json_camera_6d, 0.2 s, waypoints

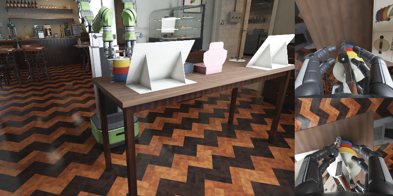R -254 -282 1268, 1 94 34, -31 -32 90, 38, tips 19 -27 146, 18 27 147, -18 28 146, -18 -31 146. L -113 -306 1334, 2 94 34, 31 32 -90, 41, tips 18 29 147, 18 -27 147, -18 -31 147, -18 29 147. Base. Camera 1160, -2 -94 -34
{"right": {"position": [-0.254, -0.282, 1.268], "rotation": [-0.951, 0.118, -0.286, -0.309, -0.320, 0.896], "gripper": 0.038, "thumb": [0.019, -0.027, 0.146], "index": [0.018, 0.027, 0.147], "middle": [-0.018, 0.028, 0.146], "ring": [-0.018, -0.031, 0.146]}, "left": {"position": [-0.113, -0.306, 1.334], "rotation": [0.951, -0.126, 0.283, 0.309, 0.320, -0.896], "gripper": 0.041, "thumb": [0.018, 0.029, 0.147], "index": [0.018, -0.027, 0.147], "middle": [-0.018, -0.031, 0.147], "ring": [-0.018, 0.029, 0.147]}, "base": [0.000, 0.000, 0.000]}

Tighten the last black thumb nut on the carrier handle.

{"right": {"position": [-0.253, -0.280, 1.268], "rotation": [-0.950, 0.123, -0.288, -0.313, -0.324, 0.893], "gripper": 0.053, "thumb": [0.018, -0.040, 0.147], "index": [0.018, 0.028, 0.146], "middle": [-0.018, 0.028, 0.146], "ring": [-0.018, -0.038, 0.145]}, "left": {"position": [-0.114, -0.305, 1.333], "rotation": [0.946, -0.131, 0.297, 0.324, 0.318, -0.891], "gripper": 0.041, "thumb": [0.019, 0.029, 0.146], "index": [0.018, -0.028, 0.146], "middle": [-0.018, -0.029, 0.147], "ring": [-0.018, 0.028, 0.147]}, "base": [0.000, 0.000, 0.000]}
